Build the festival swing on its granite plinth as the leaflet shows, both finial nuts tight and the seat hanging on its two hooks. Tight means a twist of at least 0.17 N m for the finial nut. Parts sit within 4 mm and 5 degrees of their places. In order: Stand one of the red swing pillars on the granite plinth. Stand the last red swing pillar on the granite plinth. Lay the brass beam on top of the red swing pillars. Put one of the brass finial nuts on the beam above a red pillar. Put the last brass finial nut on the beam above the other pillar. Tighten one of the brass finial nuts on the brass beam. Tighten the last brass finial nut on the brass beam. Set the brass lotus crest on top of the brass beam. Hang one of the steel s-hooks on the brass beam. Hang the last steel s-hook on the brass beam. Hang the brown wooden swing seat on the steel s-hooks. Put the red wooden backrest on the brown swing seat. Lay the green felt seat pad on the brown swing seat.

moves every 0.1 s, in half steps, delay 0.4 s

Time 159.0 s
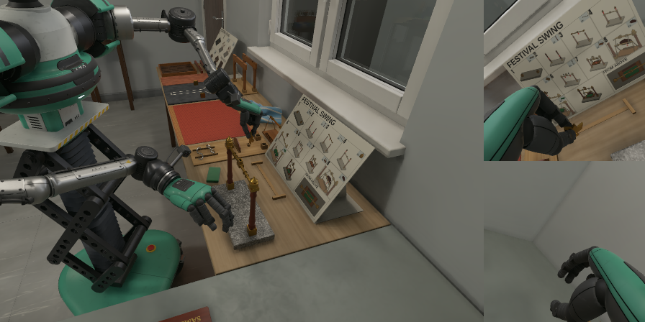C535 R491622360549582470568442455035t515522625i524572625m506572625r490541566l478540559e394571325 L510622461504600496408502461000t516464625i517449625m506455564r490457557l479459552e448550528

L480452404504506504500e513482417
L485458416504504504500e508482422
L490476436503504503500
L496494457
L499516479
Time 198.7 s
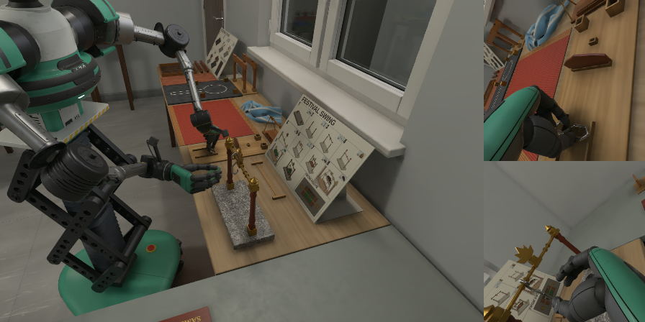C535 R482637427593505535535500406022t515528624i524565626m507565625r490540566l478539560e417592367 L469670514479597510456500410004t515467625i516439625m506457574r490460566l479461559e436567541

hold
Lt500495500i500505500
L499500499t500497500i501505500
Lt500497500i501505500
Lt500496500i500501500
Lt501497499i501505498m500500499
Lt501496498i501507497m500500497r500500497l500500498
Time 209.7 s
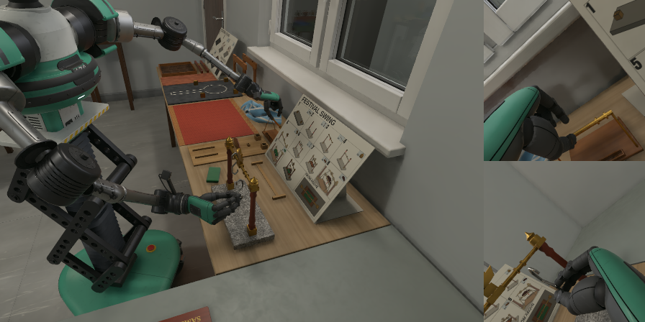C535 R498644406588500547547493412000t515538625i523554626m506553626r490542558l478540553e418587359 L540645544525597508408526469008t515470625i515437625m507456574r490460566l478461560e434561546

R528490510
R520480506
R511472503
R504464502
R499462499e508474482
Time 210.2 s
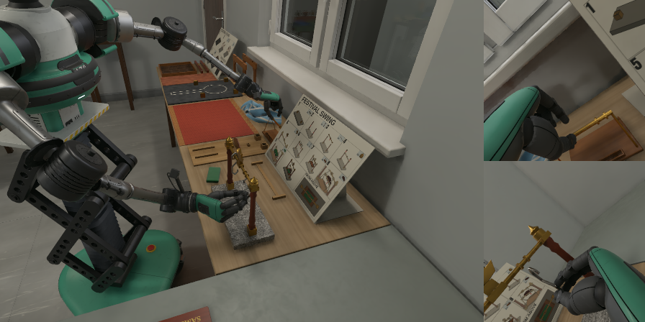C535 R506644409588499547547492412000t515538625i523554626m506553626r490542558l478540553e420588364 L540645544525597508408526469008t515470625i515437625m507456574r490460566l478461560e434561546

R496466498e506476483
R489478497
R483492494
R482500492
R482504495
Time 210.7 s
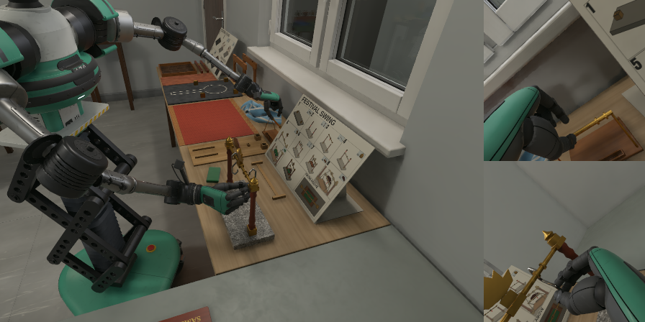C535 R507636409588500547547492412000t515538625i523554626m506553626r490542558l478540553e422582360 L540645544525597508408526469008t515470625i515437625m507456574r490460566l478461560e434561545

R487510495
R494516497
R500518500
R500518500
Rt499508497i499495498l500501500
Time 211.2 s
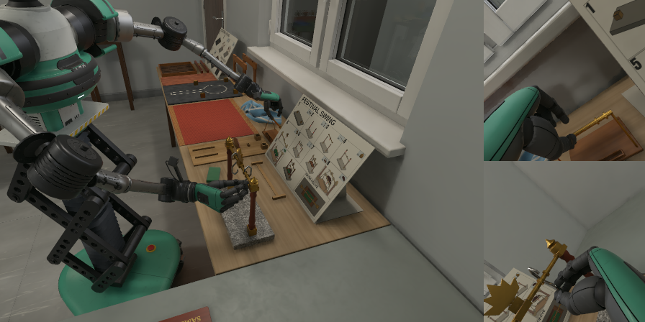C535 R503635408588500547547492412000t515538625i523554626m506553626r490542558l478540553e420582357 L540645544525597508408526469008t515470625i515437625m507456574r490460566l478461560e434561545

R499504501
hold
hold
hold
hold
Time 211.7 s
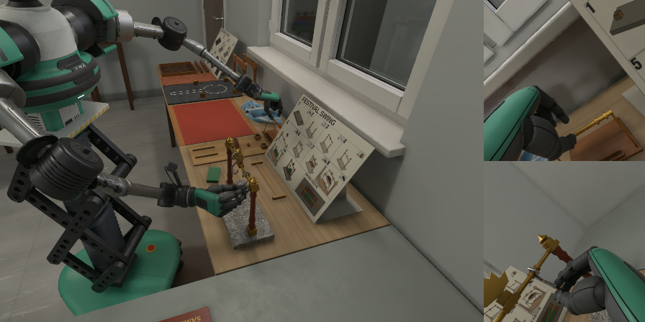C535 R503639408588500547547492412000t515538625i523554626m506553626r490542558l478541553e420584359 L540645544525597508408526469008t515470625i515437625m507456574r490460566l478461560e434561545

Rt500505499i500498499m500498499
Rt500501500i500499500m500499500
Rt500499500i500501500m500501500
Rt500499500i500502500m500502500
Rt500498500i500503500m500502500
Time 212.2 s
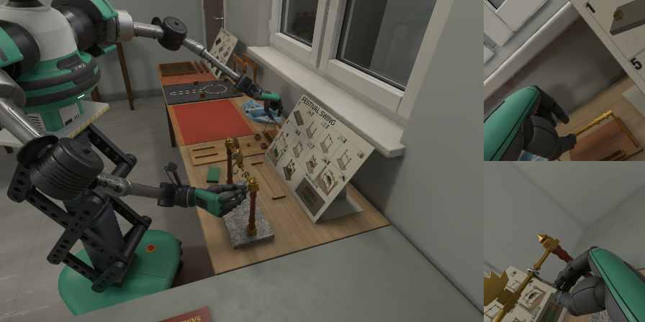C535 R503639408588500547547492412000t514538624i523554625m506553626r490542558l478541553e420585359 L540645544525597508408526469008t515470625i515437625m507456574r490460566l478461560e434561545

Rt500497500i500503500m500503500
Rt500493499i500508500m500510499r500500502l500500502
Ri500508500m500510499r500498503l500500503
Rr500497504l501498505
Ri500503500r500498503l501498503
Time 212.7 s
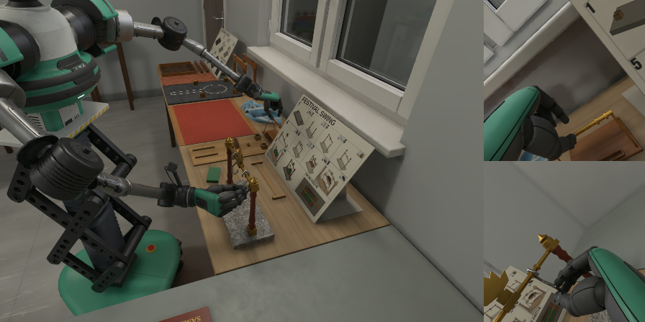C535 R503639408588500547547492412005t514535625i523556625m506555626r490542558l478541553e420585359 L540645544525597508408526469008t515470625i515437625m507456574r490460566l478461560e434561545

Rl501499503
Rr500500502l500500502
R493498495
R481498488r500500502
R468500483r500501501
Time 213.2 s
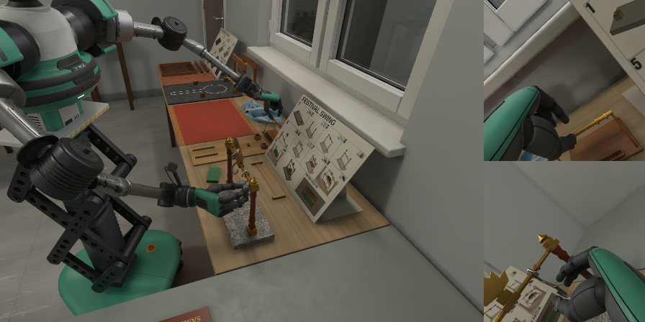C535 R503639408588500547547492412021t515529624i523565625m506565625r490539563l479539558e420585359 L540645544525597508408526469008t515470625i515437625m507456574r490460566l478461560e434561545

R460500480r500501501
R460500480r500501501
R467500482
R478500488
hold
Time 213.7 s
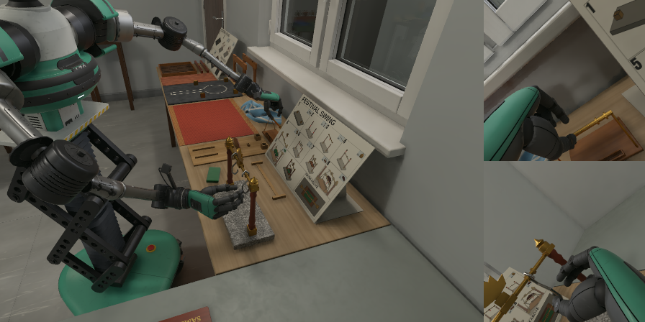C535 R497639405588500547547492412022t515528624i523565625m506565625r490540565l479540559e418584355 L540645544525597508408526469008t515470625i515437625m507456574r490460566l478461560e434561545

hold
hold
R512500508503504500500
R523500514504506502500
R529500520504506502500
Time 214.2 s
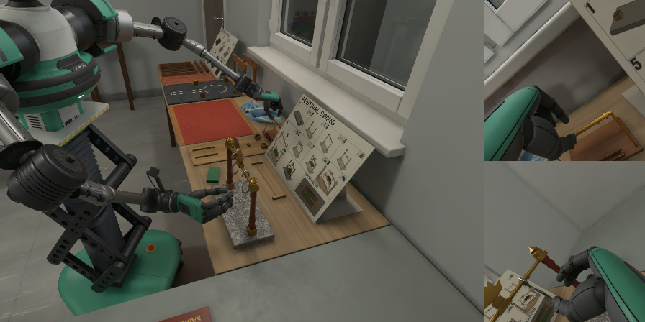C535 R492639402588500547547492412022t515528624i523565625m506565625r490540566l479540559e416583351 L540645544525597508408526469008t515470625i515437625m507456574r490460566l478461560e434561545

R530500521504506502500
R528500518
R525500512
R519500509
R515498508
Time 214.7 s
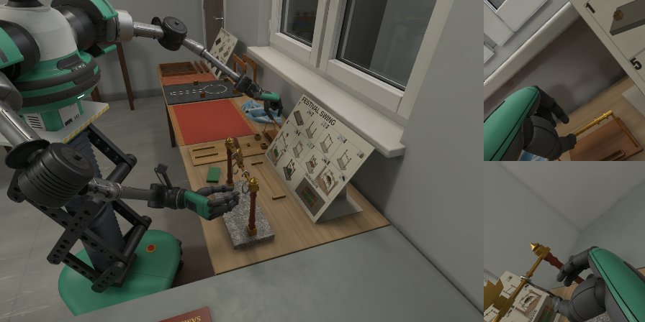C535 R498639406590499543543495410022t515528624i523565625m506565625r490540566l479540559e418585357 L540645544525597508408526469008t515470625i515437625m507456574r490460566l478461560e434561545

R510498505500502500500
hold
hold
hold
hold
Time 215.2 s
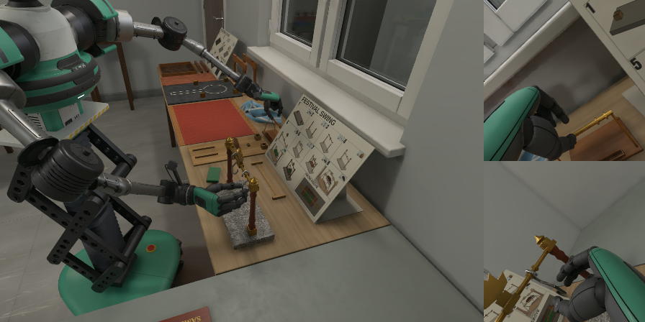C535 R503639408591499542542496409022t515528624i523565625m506565625r490540566l479540559e419586360 L540645544525597508408526469008t515470625i515437625m507456574r490460566l478461560e434561545

Rt500501501i500498500m500497500
Rt500503501i500495500m500495500
Rt500504500m500495500
Rt500506500i500495500m500495500
Rt500505500i500495500m500495500
Rt500504500i500495500m500495500
Rt500505500i500495500m500495500
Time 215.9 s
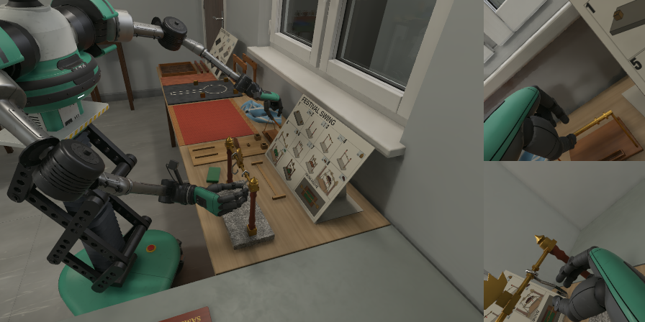C535 R503639408591499542542496409017t515530625i524562625m506562625r490540566l479540559e419586361 L540645544525597508408526469008t515470625i515437625m507456574r490460566l478461560e434561545

Rt500505500i500495500m500495500
Rt500505500i500495500m500495500
Rt501504499i500498499m500498499
Rt501507497i499498498m499498498r500500497l500500498
Rt501508497
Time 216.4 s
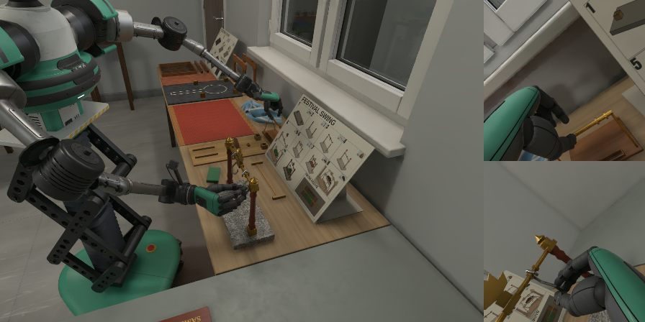C535 R503639408591499542542496409002t515537625i524554626m507554626r490540566l479540559e419586361 L540645544525597508408526469008t515470625i515437625m507456574r490460566l478461560e434561545

Rt501510497i499495499m500494498r500500497l501500497
Ri499494499m500494498r500500497
Rt501508498l501501498
Rr500500497l500500498
hold
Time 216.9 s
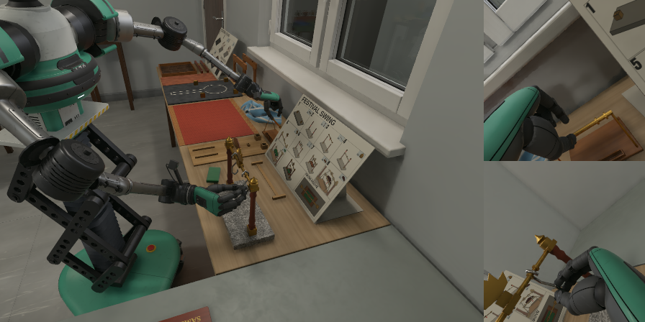C535 R503639408591499542542496409000t515539624i524554625m506554626r490540563l479540557e419586361 L540645544525597508408526469008t515470625i515437625m507456574r490460566l478461560e434561545

Rr499501498l500500498
R500498500
R500496500
R500496497501506501500
R500498497504510502500
R500500500503508500500r500501499l500501499
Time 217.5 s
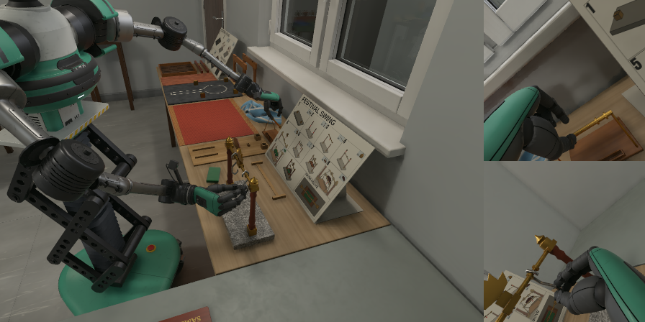C535 R503639408591499542542496409000t515538625i524553626m506552626r490541559l479540554e419586361 L540645544525597508408526469008t515470625i515437625m507456574r490460566l478461560e434561545

R500502500
hold
hold
hold
Rt500505499i500498499m500498499
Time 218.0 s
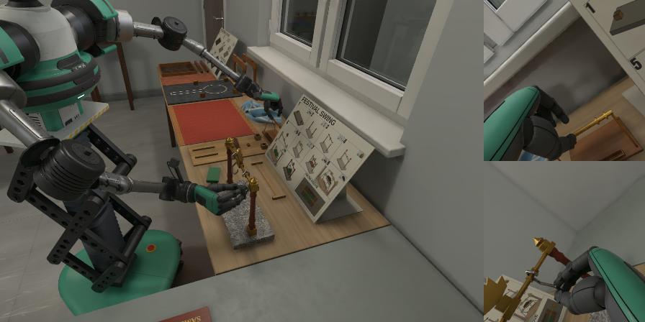C535 R503638408593499537537497407000t515538625i524553626m506552626r490541559l478540553e419587361 L540645544525597508408526469008t515470625i515437625m507456574r490460566l478461560e434561545

Rt501500500i500499500m500499500
Rt500499500i500501500m500501500
Rt500499500i500502500m500502500
Rt500498500i500503500m500503500
Rt500498500i500503500m500503500
Rt500493500i500509500m500509500r500500502l500499502
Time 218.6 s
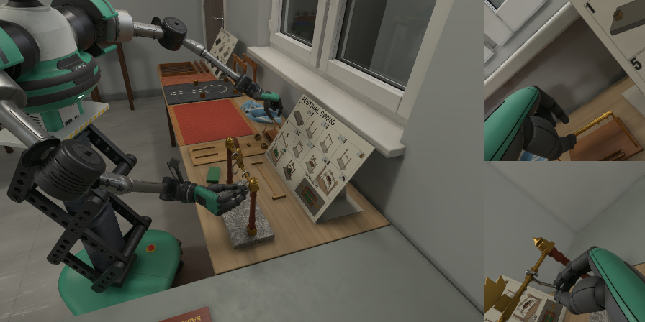C535 R503639408593499537537497407001t515537625i524553626m507553626r490542558l478541553e419587362 L540645544525597508408526469008t515470625i515437625m507456574r490460566l478461560e434561545

Rt500493499i500510499m500510499l500499504
Rr500499506
Ri500504500l500500503
Rr500499505
Rr500500502l501500502
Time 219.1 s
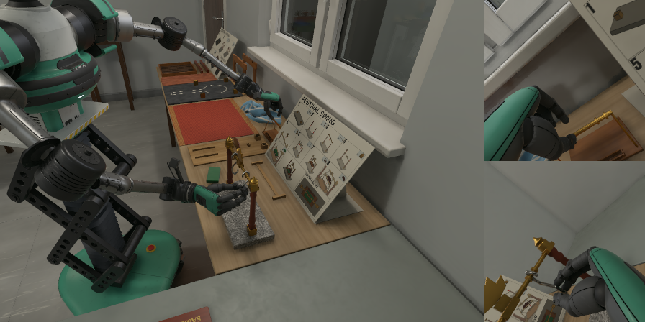C535 R503639408593499537537497407013t515532625i524560626m507560626r490542559l478541554e419587362 L540645544525597508408526469008t515470625i515437625m507456574r490460566l478461560e434561545

R492500497r500500502
R478500491e499494484
R465500486l500499501e495492477
R457500483
R458498484500500500500
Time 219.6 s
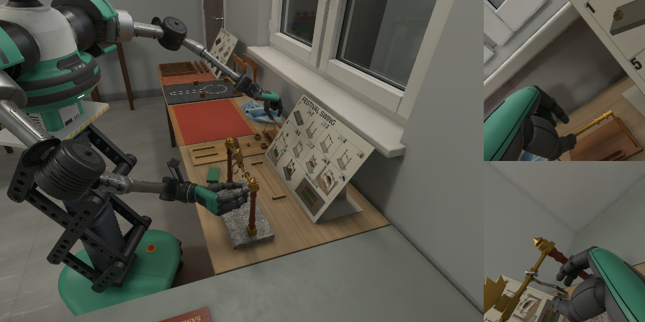C535 R503639408593499537537497407023t515528624i524566625m507566625r490540565l478540558e419587361 L540645544525597508408526469008t515470625i515437625m507456574r490460566l478461560e434561545

R467500487
R479500492
hold
R497500500
R500498500
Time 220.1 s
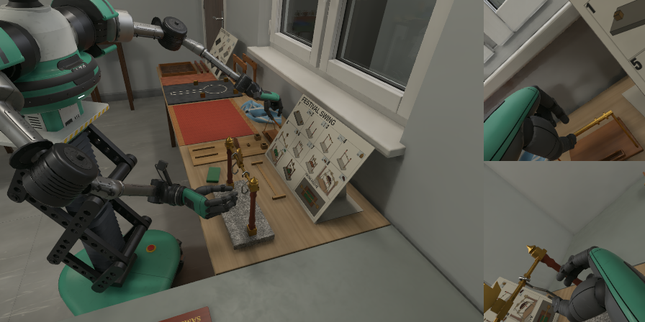C535 R493639404593499537537498407023t515528624i524566625m507566625r490540566l478539559e417586355 L540645544525597508408526469008t515470625i515437625m507456574r490460566l478461560e434561546

hold
Lt500501500i500498501
Lt500510501i500488502m499500511
Lt500525502i501474502m498490532
Lt500536500i504466499m498459547
Lt500532497i506473497m499446538
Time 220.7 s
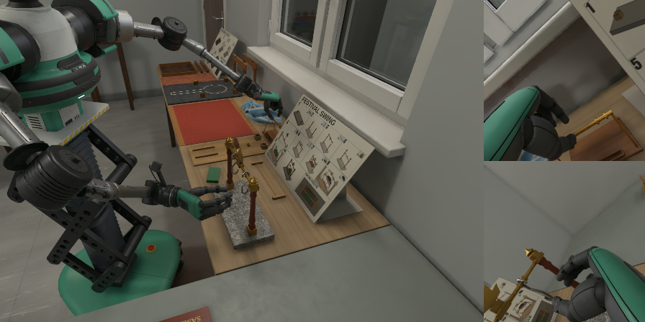C535 R491639403593499537537497407023t515528624i524566625m507566625r490540566l478539559e416586354 L540645544525597508408526469008t515470625i515436625m507456574r490460566l478461560e434561546

Li507483496m502450517
Lm502472502
hold
Li501499500
Lt500495501i500510501m500507500
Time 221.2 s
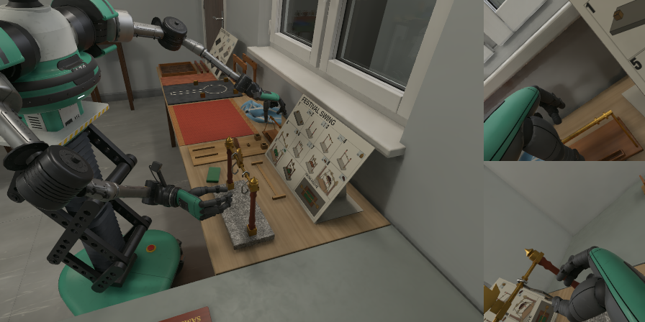C535 R492639403593499537537497407023t515528624i524566625m507566625r490540566l478539559e416586354 L540645544525597508408526469086t515507625i520399626m504412626r490460566l478461560e434561546

Lt500489501i500516501m500512500
Lt500487501i500514501m500512500
Lt500488500i500511500m500512500
Lt500488500i500513500m500512500
Lt500488500i500511500m500512500
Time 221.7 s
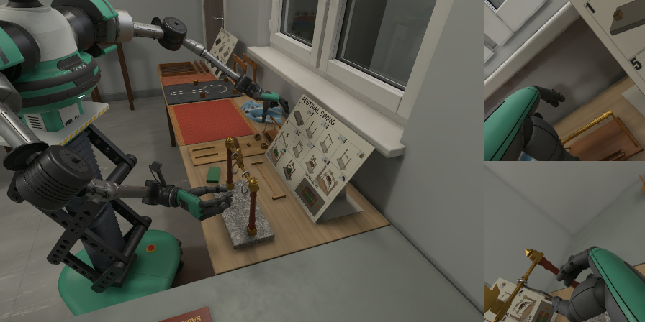C535 R492639403593499537537497407023t515528624i524566625m507566625r490540566l478539559e416586354 L540645544525597508408526469094t515509624i523400625m506398625r490460566l478461560e434561546

Lt500488500i500512500m500512500
Lt500489500i500511500m500512500
Lt500490500i500505500m500511500
Lt500492500i500504500m500505500
Lt500497500m500503500
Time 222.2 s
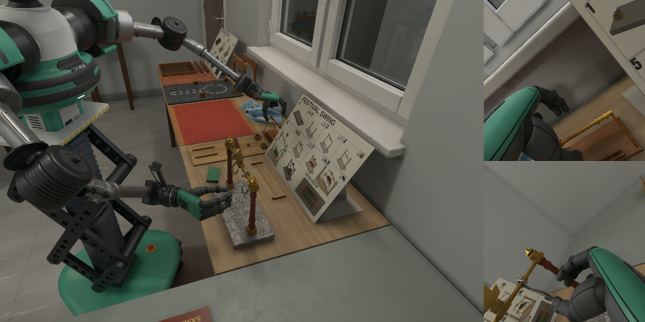C535 R492639403593499537537497407023t515528624i524566625m507566625r490540566l478539559e416586354 L540645544525597508408526469054t515489624i524421625m506418625r490460566l478461560e434561546

Lt500501500i500501500
Lt500496499i500503499m500504499r500500499l500500499
Lt500498500i500501500m500501500r500500501l501500500
Lt500496500i500502500m500501500r500500499
Lt500501500i500499500m500499500r500500501
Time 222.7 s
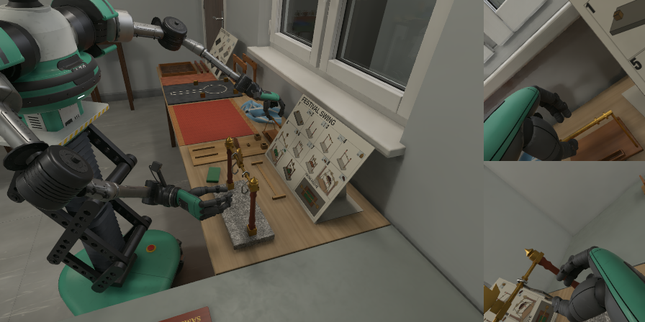C535 R492639403593499537537497407023t515528624i524566625m507566625r490540566l478539559e416586354 L540645544525597508408526469032t515477625i524430625m506430625r490460566l478461560e434561546

Lt500501500i500499500m500499500
Lt500501500
hold
L501506501
L506520500
L508532500500498500500
L507534502
L507528502
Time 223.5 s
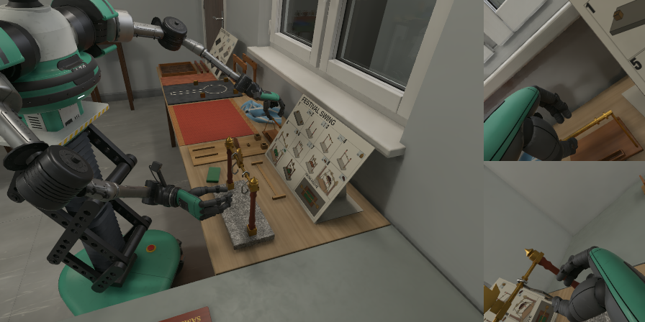C535 R492639403593499537537497407023t515528624i524566625m507566625r490540566l478539559e416586354 L540645544525597508408526469030t515476624i524431625m506431625r490460566l479461560e434561546

L507524502
L504518502
hold
hold
hold
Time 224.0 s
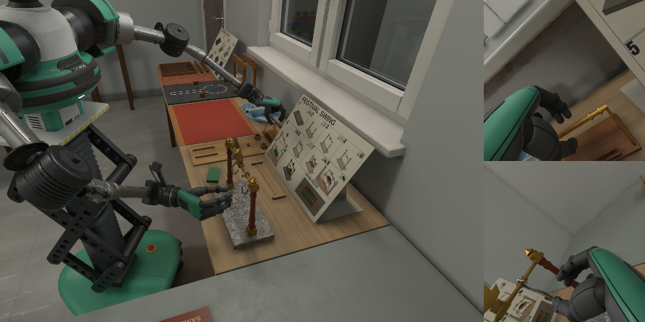C535 R492639403593499537537497407023t515528624i524566625m507566625r490540566l478539559e416586354 L542653545524597508409526469030t515476624i524431625m506431625r490460566l479461560e438567539

Lt500495500i500504500m500504500
hold
Lt500495500i500505500m500505500
Lt500496500i500505500m500505500
Lt500496500i500505500m500505500
Lt500496500i500505500m500505500
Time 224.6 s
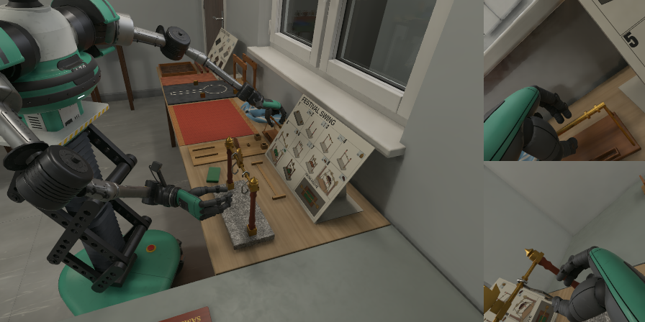C535 R491639403593499537537497407023t515528624i524566625m507566625r490540566l478539559e416586354 L543655545525597508409526469028t515475624i524431625m506432625r490460566l479461560e438568538

Lt500496500i500505500m500505500
Lt500496500i500505500m500505500
Lt500496500i500505500m500505500
Lt500496500i500505500m500505500
Lt500496500i500505500m500505500
